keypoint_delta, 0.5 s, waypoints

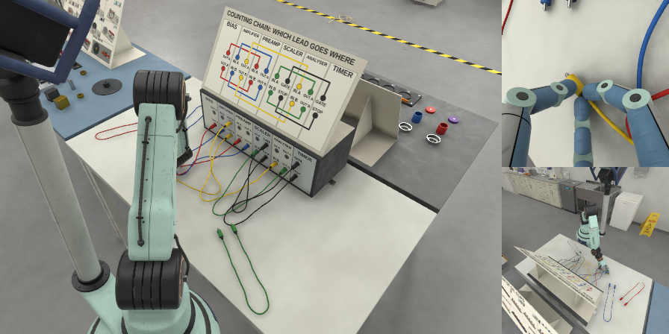R -324 909 895, -39 73 56, 41 68 -60, 8, tips 0 -19 147, 8 1 143, -9 1 143. Base. Camera 925, 0 72 69, 100 0 0

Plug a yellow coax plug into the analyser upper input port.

R500500500503505495497494505t500500500i487498492m513498492 B500500500
